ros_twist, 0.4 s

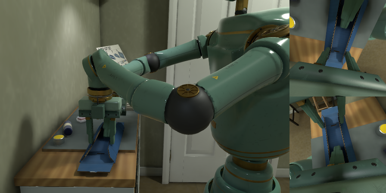R 537 115 28, 3 64 -77, 100 -4 1, 0. L 539 200 52, 1 0 -100, -100 3 -1, 51. Base. Camera 425 818 349, -1 -96 -26, -100 1 1

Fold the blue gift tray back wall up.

right_twist: {linear: {x: 0.000, y: 0.000, z: 0.000}, angular: {x: 0.00, y: 0.00, z: 0.00}}
right_gripper: {position: 0.000}
left_twist: {linear: {x: 0.000, y: 0.000, z: -0.009}, angular: {x: 0.01, y: 0.00, z: 0.00}}
left_gripper: {position: 0.050}
cmd_vel: {linear: {x: 0.000, y: 0.000}, angular: {z: 0.000}}
